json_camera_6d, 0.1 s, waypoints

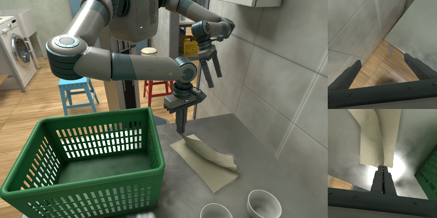R 68 83 768, 1 82 58, -86 31 -41, 3. L 265 -150 982, 36 87 34, -50 49 -71, 128. Camera 589, 0 -82 -57
{"right": {"position": [0.068, 0.083, 0.768], "rotation": [0.517, 0.489, -0.702, -0.856, 0.309, -0.415], "gripper": 0.003}, "left": {"position": [0.265, -0.150, 0.982], "rotation": [0.785, -0.085, -0.613, -0.502, 0.491, -0.711], "gripper": 0.128}}

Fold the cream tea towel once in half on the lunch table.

{"right": {"position": [0.057, 0.097, 0.778], "rotation": [0.543, 0.480, -0.689, -0.840, 0.319, -0.439], "gripper": 0.001}, "left": {"position": [0.266, -0.150, 0.982], "rotation": [0.789, -0.082, -0.609, -0.501, 0.489, -0.714], "gripper": 0.128}}
